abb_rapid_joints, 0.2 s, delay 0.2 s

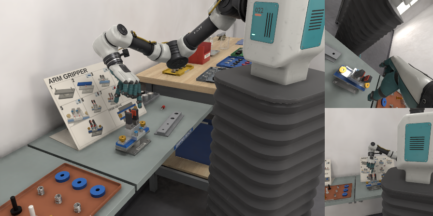R joints 14 46 108 93 -110 -92, 371 -310 196, 17 11 -98, -48 88 2, 63, tips 15 -8 124, 15 97 126, 7 43 74, -10 40 66, -22 39 59. Torso joints 457. Base. Camera 747 564 591, -47 -79 -41, -86 51 -1
MoveAbsJ [13.8,45.9,107.9,92.9,-109.6,-91.6], vmax, fine, tool0;
g_MoveTo 62.9;
Set_thumb [15.1,-7.6,123.9];
Set_index [15.4,97.1,126.3];
Set_middle [6.7,43.5,73.6];
Set_ring [-9.9,40.2,65.9];
Set_little [-21.6,38.9,59.4];
Set_torso [456.5];
Set_base [0.0,0.0,0.0];

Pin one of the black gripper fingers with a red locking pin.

MoveAbsJ [14.0,46.1,108.1,93.2,-109.6,-91.4], vmax, fine, tool0;
g_MoveTo 32.3;
Set_thumb [16.2,15.4,108.0];
Set_index [15.9,79.6,109.5];
Set_middle [6.6,43.5,73.0];
Set_little [-21.6,39.5,58.9];
